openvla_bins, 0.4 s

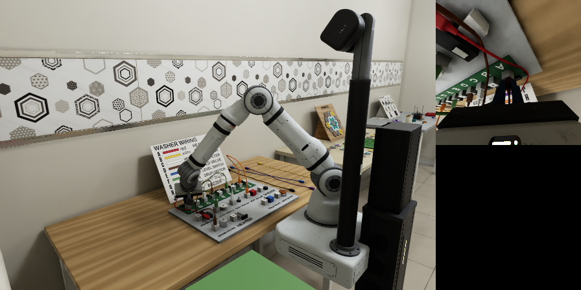R -133 247 1226, -10 65 75, -98 8 -20, 12. Base. Camera 1415, -3 -97 -25

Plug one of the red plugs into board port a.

128 123 127 128 128 128 60 128 128 128
